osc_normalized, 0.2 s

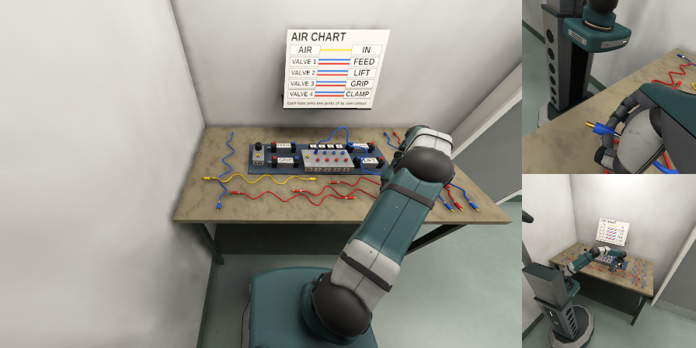R 415 -345 898, -36 -19 -92, -34 94 -6, 1, tips 17 35 105, 19 57 107, 6 45 63. Base. Head 0 49. Camera 18 172 1473, 66 0 -75, -1 -100 0

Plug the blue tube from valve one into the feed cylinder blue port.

[0.083, 0.097, 0.115, -0.127, -0.072, -0.002, 1.00, 0.000, 0.000, 0.000, 0.000, 0.000, 0.000, 0.000, 0.000, 0.000, 0.000, 0.000, 0.000, 0.000, 0.000]
